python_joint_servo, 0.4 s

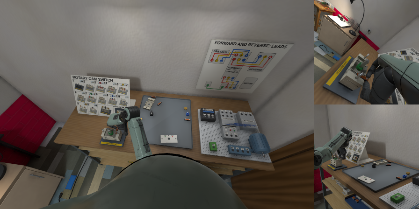R joints -31 8 106 30 -87 -55, 443 353 54, 9 5 -99, 0 100 5, 4, tips 22 40 128, 24 72 130, 8 53 78, -13 51 69. Torso joints 725. Base. Camera 103 16 833, 60 13 -79, 21 -98 0
arm.servo_j([-0.548, 0.138, 1.843, 0.529, -1.512, -0.952])
arm.gripper.move(0.004)
arm.move_thumb(0.022, 0.040, 0.128)
arm.move_index(0.024, 0.072, 0.130)
arm.move_middle(0.008, 0.053, 0.078)
arm.move_ring(-0.013, 0.051, 0.069)
torso.move(0.725)
base.move(0.000, 0.000, 0.000)

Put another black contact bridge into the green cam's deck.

arm.gripper.move(0.010)
arm.move_thumb(0.022, 0.036, 0.128)
arm.move_index(0.024, 0.077, 0.130)
arm.move_middle(0.008, 0.052, 0.089)
arm.move_ring(-0.013, 0.049, 0.079)
